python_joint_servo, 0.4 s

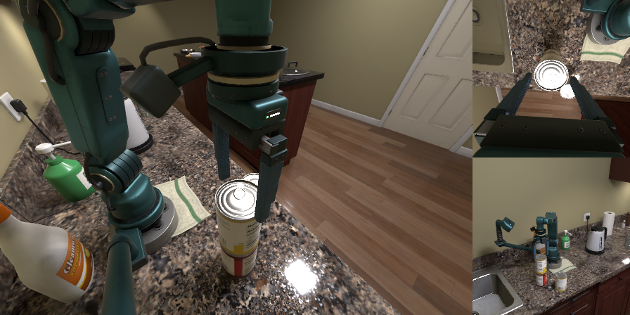R joints 44 8 77 0 95 -44, 148 -199 236, 0 0 -100, 0 100 0, 80. Camera 50 -329 420, 45 65 -61, 82 -57 0
arm.servo_j([0.765, 0.137, 1.343, -0.002, 1.660, -0.764])
arm.gripper.move(0.080)

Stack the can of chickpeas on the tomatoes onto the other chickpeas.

arm.servo_j([0.765, 0.114, 1.602, -0.002, 1.424, -0.764])
